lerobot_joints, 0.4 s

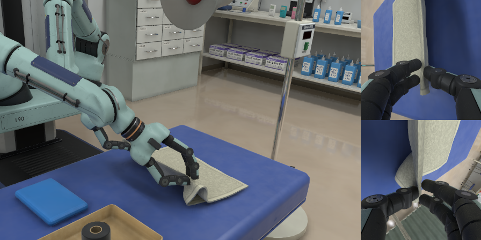R joints 19 64 38 71 -38 26 -70, 865 -62 87, 52 55 -66, 6 74 67, 0, tips 0 -13 175, 15 10 177, -15 8 179. L joints -62 66 -29 89 -57 62 131, 612 -41 87, 45 52 -72, -6 -79 -61, 2, tips 0 14 175, 15 -8 179, -15 -13 177. Torso joints 153. Camera 1395 -732 569, -60 71 -36, 74 66 7
{"right_j1.pos": 19.0, "right_j2.pos": 64.1, "right_j3.pos": 37.9, "right_j4.pos": 70.5, "right_j5.pos": -38.1, "right_j6.pos": 26.0, "right_j7.pos": -69.9, "right_grip.pos": 0, "right_thumb_x.pos": 0.0, "right_thumb_y.pos": -13.1, "right_thumb_z.pos": 175.4, "right_index_x.pos": 15.2, "right_index_y.pos": 10.1, "right_index_z.pos": 177.0, "right_middle_x.pos": -15.2, "right_middle_y.pos": 7.5, "right_middle_z.pos": 179.0, "left_j1.pos": -61.5, "left_j2.pos": 66.2, "left_j3.pos": -29.0, "left_j4.pos": 89.1, "left_j5.pos": -57.0, "left_j6.pos": 62.4, "left_j7.pos": 131.2, "left_grip.pos": 1, "left_thumb_x.pos": 0.0, "left_thumb_y.pos": 14.3, "left_thumb_z.pos": 175.3, "left_index_x.pos": 15.2, "left_index_y.pos": -7.5, "left_index_z.pos": 179.2, "left_middle_x.pos": -15.2, "left_middle_y.pos": -12.6, "left_middle_z.pos": 176.9, "t1.pos": 152.8}

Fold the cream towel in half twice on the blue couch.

{"right_j1.pos": 20.6, "right_j2.pos": 64.8, "right_j3.pos": 34.1, "right_j4.pos": 70.8, "right_j5.pos": -40.5, "right_j6.pos": 25.6, "right_j7.pos": -71.9, "right_grip.pos": 0, "right_thumb_x.pos": 0.0, "right_thumb_y.pos": 12.1, "right_thumb_z.pos": 161.6, "right_index_x.pos": 15.2, "right_index_y.pos": -8.1, "right_index_z.pos": 167.8, "right_middle_x.pos": -15.2, "right_middle_y.pos": -16.0, "right_middle_z.pos": 166.0, "left_j1.pos": -62.7, "left_j2.pos": 75.9, "left_j3.pos": -27.8, "left_j4.pos": 80.3, "left_j5.pos": -56.2, "left_j6.pos": 66.6, "left_j7.pos": 131.6, "left_grip.pos": 0, "left_thumb_x.pos": 0.0, "left_thumb_y.pos": -9.8, "left_thumb_z.pos": 163.0, "left_index_x.pos": 15.2, "left_index_y.pos": 17.6, "left_index_z.pos": 166.1, "left_middle_x.pos": -15.2, "left_middle_y.pos": 4.4, "left_middle_z.pos": 169.2, "t1.pos": 152.9}
